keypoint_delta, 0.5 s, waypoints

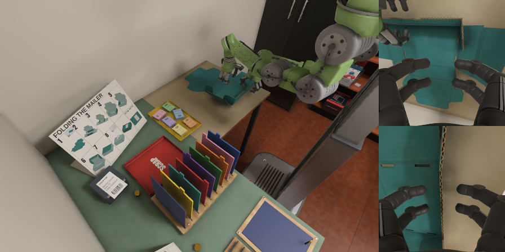R 398 862 1082, -14 98 11, 75 17 -64, 46, tips 18 -31 131, 18 31 131, -18 31 131, -18 -30 131. L 239 740 1019, 13 98 16, -63 21 -75, 36, tips 18 26 130, 18 -26 130, -18 -26 131, -18 26 130. Base. Camera 1680, 0 76 65, 100 0 0

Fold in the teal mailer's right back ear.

R493448547506504495491497467t500500500i500500500m500500500r500500500 L533502489463495516488510469t500500500i500500500m500500500r500500500 B500500500
